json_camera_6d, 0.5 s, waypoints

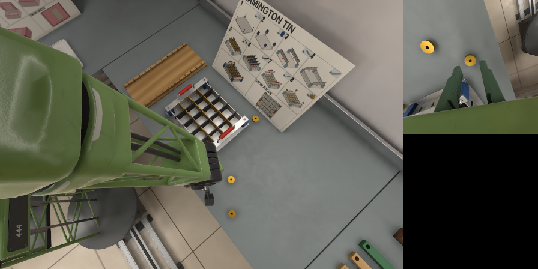R 13 144 640, 7 31 95, -90 44 -7, 34. Base. Camera 1556, -7 -31 -95
{"arm": {"position": [0.013, 0.144, 0.640], "rotation": [0.438, 0.845, -0.306, -0.896, 0.437, -0.075], "gripper": 0.034}, "base": [0.000, 0.000, 0.000]}

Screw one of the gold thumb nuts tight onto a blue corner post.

{"arm": {"position": [0.017, 0.157, 0.680], "rotation": [0.522, 0.800, -0.298, -0.850, 0.516, -0.104], "gripper": 0.034}, "base": [0.000, 0.000, 0.000]}
